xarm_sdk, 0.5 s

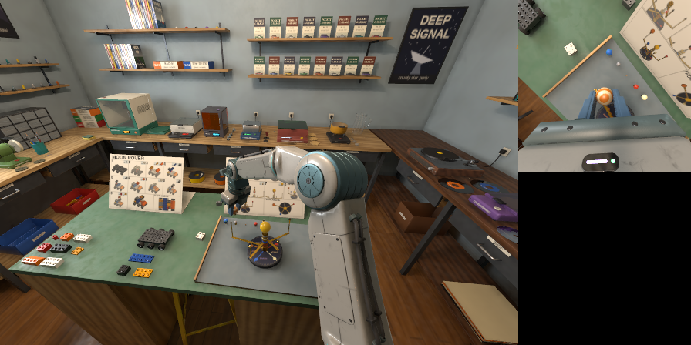R 579 287 182, 14 17 -98, 78 -63 0, 30. Base. Camera 14 155 718, 85 5 -53, 5 -100 0
arm.set_servo_cartesian([579.2, 286.9, 182.4, 179.8, -12.4, 51.3])
arm.set_gripper_position(230)
base.move(0.0, 0.0, 0.0)

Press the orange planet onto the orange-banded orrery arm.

arm.set_servo_cartesian([546.6, 297.8, 188.9, 180.0, -12.2, 74.9])
arm.set_gripper_position(0)
